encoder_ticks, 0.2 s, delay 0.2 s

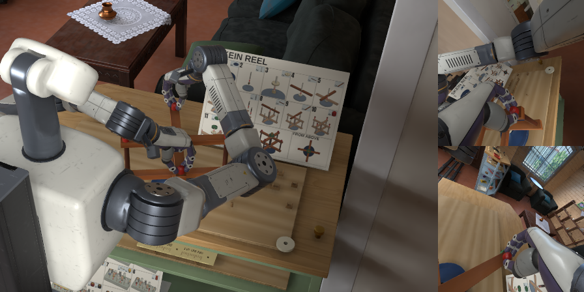R joints 68 17 -49 81 74 -82 -17, 609 0 932, -1 2 -100, 38 93 2, 10, tips 15 34 124, 24 60 125, 7 59 125, -10 43 56, -22 42 51. L joints 78 6 -78 126 41 -94 72, 373 -131 932, 11 -8 -99, -79 60 -14, 9, tips 15 -35 124, 24 -60 125, 7 -59 125, -10 -43 56, -22 -42 51. Torso joints 593. Base. Camera -631 -614 1928, 72 28 -64, 40 -92 6
2827,2243,1492,2966,2884,1118,1859,10,15,34,124,24,60,125,7,59,125,-10,43,56,-22,42,51,2930,2120,1162,3479,2520,973,2864,9,15,-35,124,24,-60,125,7,-59,125,-10,-43,56,-22,-42,51,593,0,0,2048

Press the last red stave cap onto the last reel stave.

2828,2242,1492,2966,2885,1117,1860,0,18,54,117,22,48,120,6,51,121,-10,43,56,-21,42,51,2930,2121,1163,3482,2516,974,2866,0,17,-55,116,22,-49,121,6,-50,121,-10,-43,56,-21,-42,51,594,0,0,2048
